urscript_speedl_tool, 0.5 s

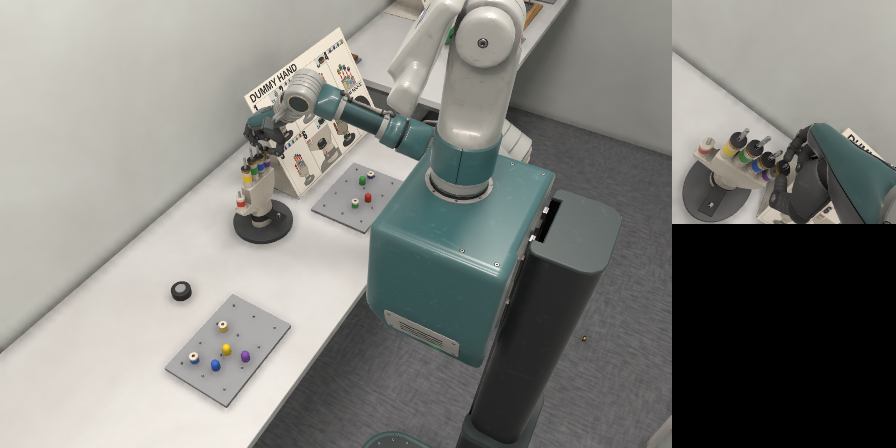R -163 849 1065, -1 100 3, -85 -2 53, 10, tips 18 29 107, 18 64 108, 7 45 65, -10 41 57, -21 41 52. Base. Camera 1809, 0 71 70, 100 0 0

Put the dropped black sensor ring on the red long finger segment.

speedl(in_tool([0.000, 0.000, 0.000, 0.00, 0.00, 0.00]), a=5)
rq_move(202)
set_thumb([-0.001, -0.012, 0.000])
set_index([0.000, 0.014, -0.002])
set_middle([0.000, -0.002, 0.012])
set_ring([0.000, -0.002, 0.007])
set_little([-0.001, -0.001, 0.007])
set_base([0.000, 0.000, 0.000])
